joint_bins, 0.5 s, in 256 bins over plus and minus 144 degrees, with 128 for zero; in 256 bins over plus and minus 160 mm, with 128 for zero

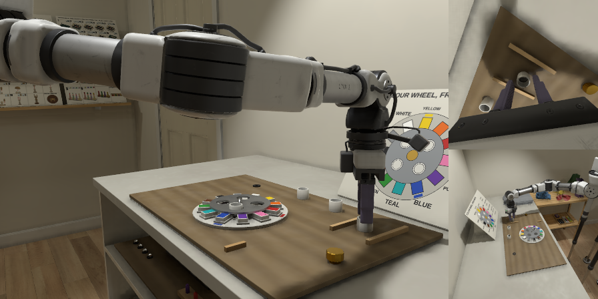R joints 57 80 -90 75 81 -87 61, 814 -198 46, 0 0 -100, -67 -74 0, 39. Torso joints 653. Base. Camera 285 -664 273, 45 88 -15, 89 -46 -3

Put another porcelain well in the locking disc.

128 128 128 128 128 128 128 0 128 128 128 128
